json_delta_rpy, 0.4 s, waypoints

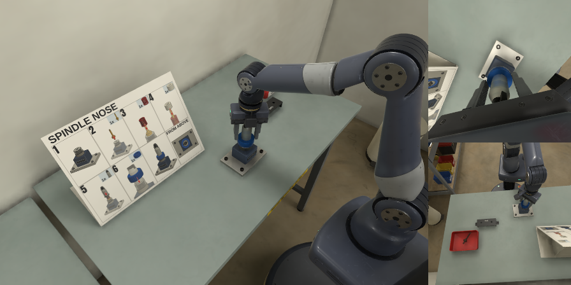R 509 100 113, 0 0 -100, -60 -80 0, 54. Base. Camera 66 616 800, 52 -44 -73, -65 -76 0

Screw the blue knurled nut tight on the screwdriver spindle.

{"arm": {"position": {"x": -0.5, "y": -0.7, "z": -0.6}, "rotation": {"roll": -0.1, "pitch": 0.0, "yaw": -40.3}, "grip": 0.37}, "base": {"forward": -0.1, "left": 0.2, "turn_left": 0.0}}
